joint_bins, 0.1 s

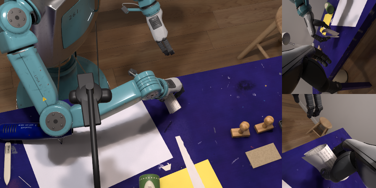R joints 60 28 -55 97 59 -67 -6, 532 -53 811, 0 1 -100, 51 86 1, 19, tips 16 30 123, 21 63 124, 4 66 125. L joints 64 43 -79 141 15 -87 38, 428 120 841, 33 27 -90, -72 69 -6, 59, tips 15 -10 124, 21 -84 126, 4 -85 125. Torso joints 225. Camera 720 -727 2065, -19 45 -88, 87 50 7

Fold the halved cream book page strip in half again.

129 128 128 128 128 127 128 47 128 128 128 128 128 128 128 128 128 128 128 128 128 128 128 128 157 128 128 128 128 128 128 128 128 128 128
